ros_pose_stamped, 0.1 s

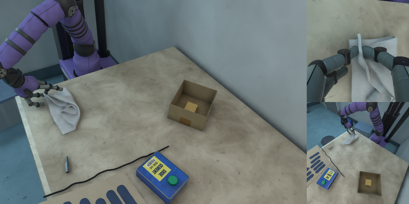R 297 -287 31, -12 48 -87, 3 87 48, 0, tips 19 -4 145, 18 12 145, -18 75 147, -18 -25 147. Camera 1158 -376 801, -55 44 -71, 56 83 8
pose: {position: {x: 0.2970, y: -0.2873, z: 0.0305}, orientation: {x: 0.001, y: -0.966, z: -0.250, w: 0.061}}
gripper: {position: 0.0005}
thumb: {thumb_x: 0.0187, thumb_y: -0.0044, thumb_z: 0.1445}
index: {index_x: 0.0184, index_y: 0.0121, index_z: 0.1447}
middle: {middle_x: -0.0184, middle_y: 0.0746, middle_z: 0.1465}
ring: {ring_x: -0.0184, ring_y: -0.0246, ring_z: 0.1467}

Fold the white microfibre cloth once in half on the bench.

pose: {position: {x: 0.2929, y: -0.2866, z: 0.0310}, orientation: {x: 0.004, y: -0.965, z: -0.245, w: 0.096}}
gripper: {position: 0.0000}
thumb: {thumb_x: 0.0186, thumb_y: 0.0030, thumb_z: 0.1410}
index: {index_x: 0.0184, index_y: 0.0005, index_z: 0.1400}
middle: {middle_x: -0.0184, middle_y: 0.0745, middle_z: 0.1466}
ring: {ring_x: -0.0184, ring_y: -0.0249, ring_z: 0.1469}
